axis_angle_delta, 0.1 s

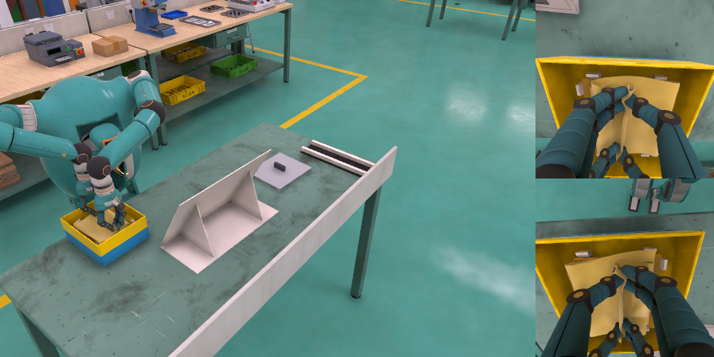R 343 -155 96, 1 0 -100, -17 99 0, 0, tips 0 -9 145, 12 4 146, -12 4 147. L 454 -145 93, 0 -1 -100, 16 -99 0, 0, tips 0 8 146, 12 -4 147, -12 -4 148. Base. Camera 1618 -497 1052, -61 55 -57, 67 74 0

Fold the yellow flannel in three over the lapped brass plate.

right position: -0.2 -0.1 -0.6; rotation: 0.04 0.98 -0.20 0.2; thumb: 0.0 1.2 -0.6; index: 0.0 -0.8 -0.4; middle: 0.0 -1.2 -0.6
left position: -0.1 0.1 -0.2; rotation: -0.04 -0.83 0.55 0.2; thumb: 0.0 -1.6 -0.8; index: 0.0 1.2 -0.6; middle: 0.0 1.4 -0.7
